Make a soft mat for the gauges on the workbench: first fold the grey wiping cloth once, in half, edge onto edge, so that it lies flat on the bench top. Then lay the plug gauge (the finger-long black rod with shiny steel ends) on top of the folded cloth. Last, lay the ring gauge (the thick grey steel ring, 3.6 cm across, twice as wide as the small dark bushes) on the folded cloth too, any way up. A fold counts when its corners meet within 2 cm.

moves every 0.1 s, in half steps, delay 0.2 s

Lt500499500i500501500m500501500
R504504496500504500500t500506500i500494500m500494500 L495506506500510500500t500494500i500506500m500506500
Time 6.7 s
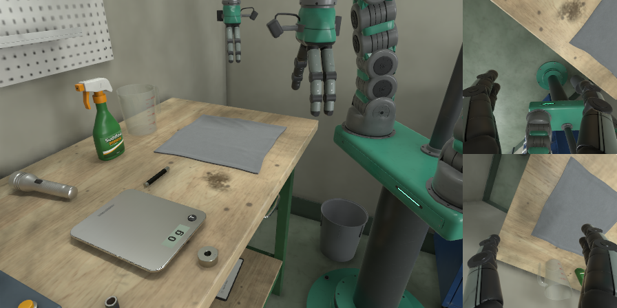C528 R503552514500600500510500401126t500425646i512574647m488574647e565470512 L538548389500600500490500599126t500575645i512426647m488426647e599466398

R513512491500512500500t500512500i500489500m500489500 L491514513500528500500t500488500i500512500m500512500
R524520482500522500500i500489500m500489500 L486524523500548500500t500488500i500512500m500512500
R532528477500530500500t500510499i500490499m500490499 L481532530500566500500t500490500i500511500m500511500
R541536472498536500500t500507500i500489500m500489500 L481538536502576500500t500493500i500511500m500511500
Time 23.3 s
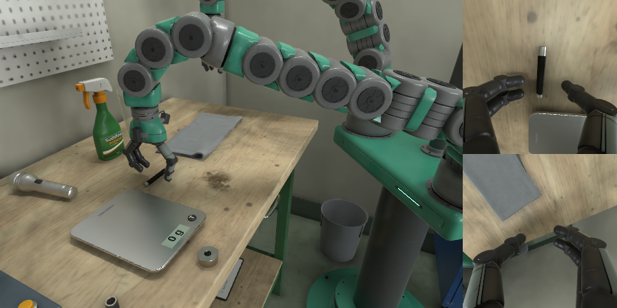C528 R487567533500600500434500575044t500469646i512530647m488530647e546486514 L453604412498600501589502455053t500542642i512472631m488471631e517537410

Lt500491493
Lt500493498i500502500
L500498502t500501503i500501500
Lt500497500i500507498m500507498
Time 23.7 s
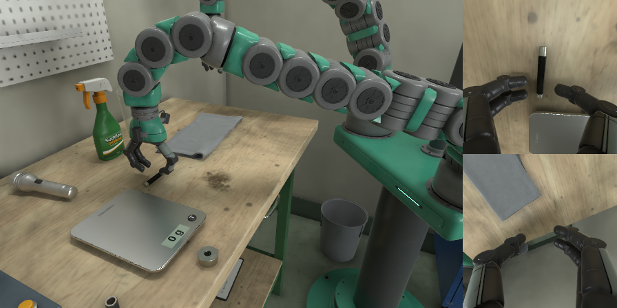C528 R487567533500600500434500575044t500469646i512530647m488530647e546486514 L453604412498600501590503455037t500529629i512475630m488475630e517537410

Li500501500m500501500
L500500502i500499500
Li500497501m500497501
hold
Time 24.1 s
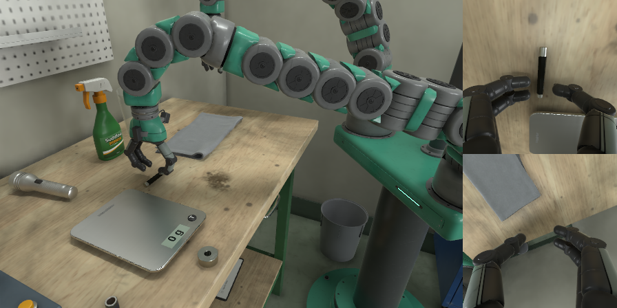C528 R487567533500600500434500575044t500469646i512530647m488530647e546486514 L453603412498600501590503455030t500526630i512479630m488479630e517537410

L500508500500502500500
L502522502500504500500
L504532504500504500500
L504536502
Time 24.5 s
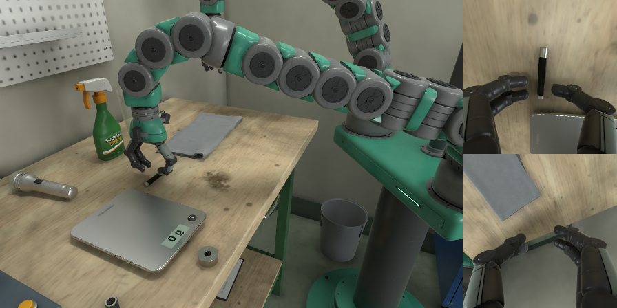C528 R487567533500600500434500575044t500469646i512530647m488530647e546486514 L453605413497600501589503454032t500525629i512476630m488476630e517536410

L500526500
hold
L500504500
Lt500497501i500503500m500503500
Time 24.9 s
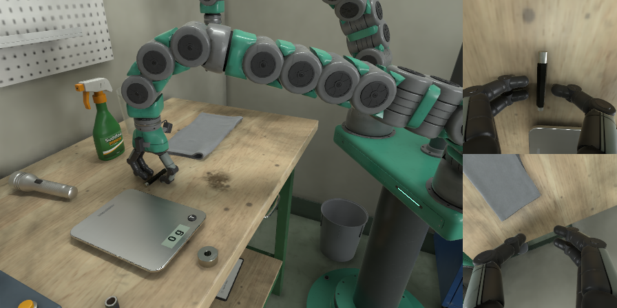C528 R487567533500600500434500575044t500469646i512530647m488530647e546486514 L453610413498600501588503453032t500525629i512476630m488476630e518536410

Lt500495501i500505500m500505500
hold
Li500505500m500505500
Lt500498500i500505500m500505500
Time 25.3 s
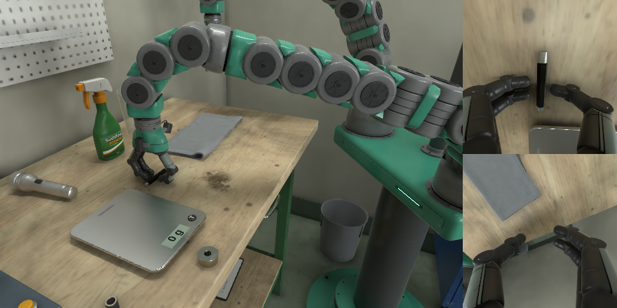C528 R487567533500600500434500575044t500469646i512530647m488530647e546486514 L453610413498600501588503453024t500521629i512480630m488480630e518536410

Lt500498500i500505500m500505500
Lt500497500i500505500m500505500
Lt500497500i500505500m500505500
Lt500497501i500505500m500505500
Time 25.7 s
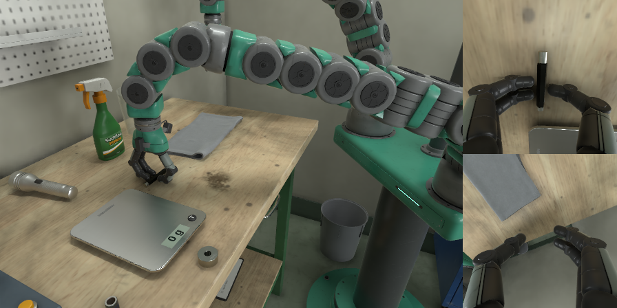C528 R487567533500600500434500575044t500469646i512530647m488530647e546486514 L453611413498600501588503453016t500519629i512485630m488485630e518536410

Lt500496501i500505500m500505500
Lt500499501i500500501m500505500
Li500501500m500500499
Lt500498498i500502498m500502498
